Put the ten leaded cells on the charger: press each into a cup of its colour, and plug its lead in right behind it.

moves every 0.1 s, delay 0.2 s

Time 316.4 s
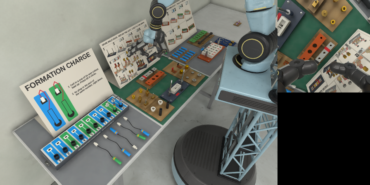C545 R523676506492600501401492512023t500476658i530624657m500522660r470625657e595512494

R533499537500515500500
R531502539500513500500
R529504541501512500500
R528505542501511500500
R528505542501510501500
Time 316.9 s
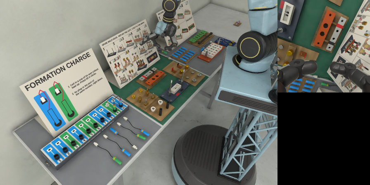C545 R540675526491600503408491538023t500476658i530624657m500522660r470625657e604510497

R528506543501510501500
R526507543501510500500
R524507543501509500500
R522507542501509501500
R520511536501508501500
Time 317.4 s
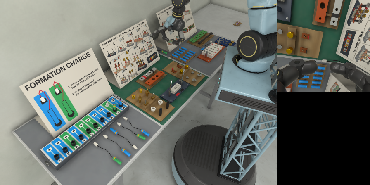C545 R554679549491599505417490555023t500476658i530624657m500522660r470625657e610513507

R515514531501506500500
R509518524501504500500
R505521519501503500500
R501524512
R498525509
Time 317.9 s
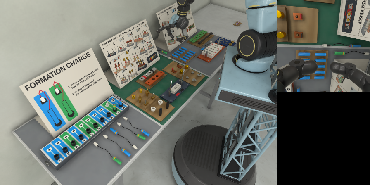C545 R563686567491599507424488564023t500476658i530624657m500522660r470625657e610519519

R497520506
R499513504
R500506502
hold
hold
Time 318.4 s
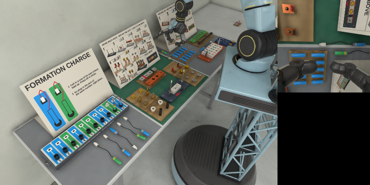C545 R562696571491599507424488564023t500476658i530624657m500522660r470625657e605525526

hold
R499505499
R498512499
R496521500500500499500
R495527500499500499500
